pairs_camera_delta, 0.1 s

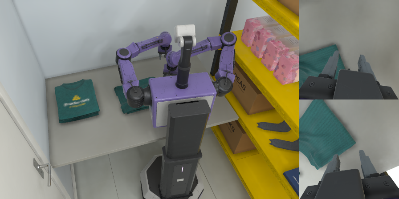R 128 -133 1734, -9 57 82, 98 18 -2, 51. L 110 -306 1891, 3 47 88, 99 11 -9, 50. Base. Camera 1423, 0 -67 -75

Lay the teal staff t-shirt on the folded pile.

R: position x=-3 y=+16 z=+20 rotation rx=-1.0 ry=-3.7 rz=-3.4 | L: position x=-11 y=+20 z=+16 rotation rx=-0.5 ry=-4.1 rz=-2.4
